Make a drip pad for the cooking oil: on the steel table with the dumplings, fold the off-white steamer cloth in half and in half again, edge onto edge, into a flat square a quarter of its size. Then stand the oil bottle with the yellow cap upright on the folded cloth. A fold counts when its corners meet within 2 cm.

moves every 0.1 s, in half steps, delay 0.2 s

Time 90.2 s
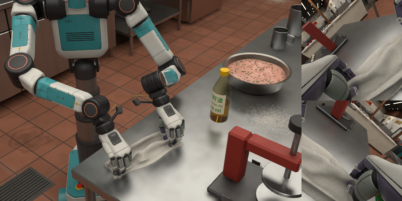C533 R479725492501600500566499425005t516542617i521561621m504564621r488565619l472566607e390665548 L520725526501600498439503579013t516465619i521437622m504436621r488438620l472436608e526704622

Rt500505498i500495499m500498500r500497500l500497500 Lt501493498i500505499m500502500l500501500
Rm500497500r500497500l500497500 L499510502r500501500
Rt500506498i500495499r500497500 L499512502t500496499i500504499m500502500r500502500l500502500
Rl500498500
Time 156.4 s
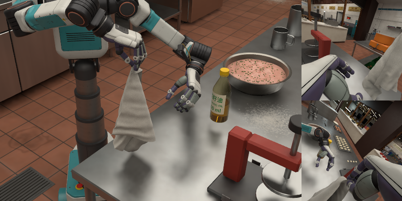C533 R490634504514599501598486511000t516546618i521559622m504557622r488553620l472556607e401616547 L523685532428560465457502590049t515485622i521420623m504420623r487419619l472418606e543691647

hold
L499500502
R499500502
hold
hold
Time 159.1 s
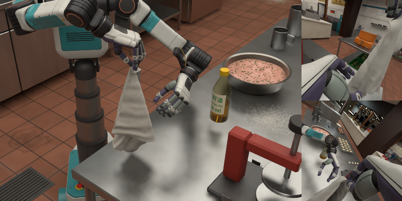C533 R489634504514599502598486514000t516546618i521559622m504557622r488553620l472556607e402616547 L510682522420557484480500598041t515480622i521424623m504424623r487423620l472422607e545689629

R493486502481504497500e461490494
R493482505474504497500
R493478505470504496500
R491478505468504494500
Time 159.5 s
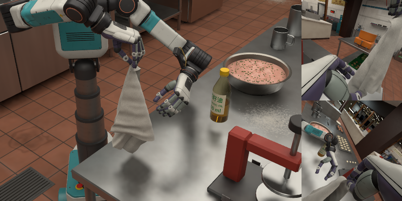C533 R488632504515599492598486514000t516546618i521559622m504557622r488553620l472556607e396613546 L510682522420557483480500598041t515480622i521424623m504424623r487423620l472422607e545689629

R491478505468504494500
R492478504467504496500
R493480505467504496500e462472508
R493480505467504496500
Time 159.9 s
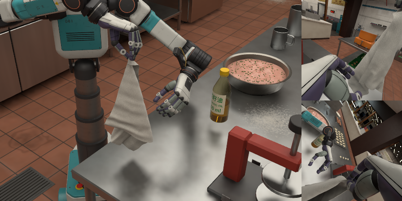C533 R487627504518593468598486514000t516546618i521559622m504557622r488553620l472556607e385610546 L510682522420557483480500598041t515480622i521424623m504424623r487423620l472422607e545689629

R492480504468504494500
R493484505474504497500
R496486505480504496500
R497490503486502498500
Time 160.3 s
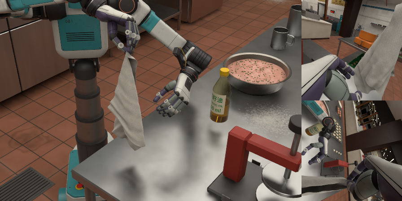C533 R485622504520581445598486514000t516546618i521559622m504557622r488553620l472556607e377605548 L510682522420557483480500598041t515480622i521424623m504424623r487423620l472422607e545689629

R496494502490500499500
hold
hold
hold
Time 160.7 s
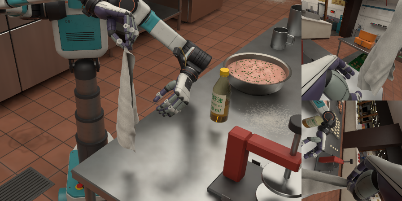C533 R485620504520574435598486514000t516546618i521559622m504557622r488553620l472556607e374602549 L510682522420557483480500598041t515480622i521424623m504424623r487423620l472422607e545689629

hold
hold
hold
hold
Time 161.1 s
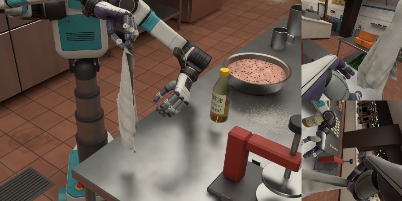C533 R485620504520574435598486515000t516546618i521559622m504557622r488553620l472556607e374602549 L510682522420557483480500598041t515480622i521424623m504424623r487423620l472422607e545689629

hold
hold
hold
hold
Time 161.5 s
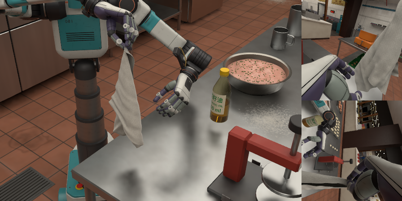C533 R485620504520574435598486515000t516546618i521559622m504557622r488553620l472556607e374602549 L510682522420557483480500598041t515480622i521424623m504424623r487423620l472422607e545689629

hold
hold
hold
hold
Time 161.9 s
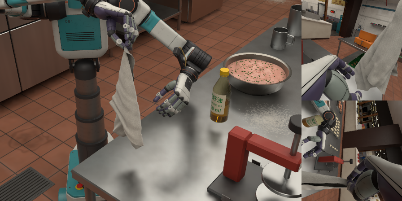C533 R485620504520574435598486515000t516546618i521559622m504557622r488553620l472556607e374602549 L510682522420557483480500598041t515480622i521424623m504424623r487423620l472422607e545689629

hold
hold
hold
hold
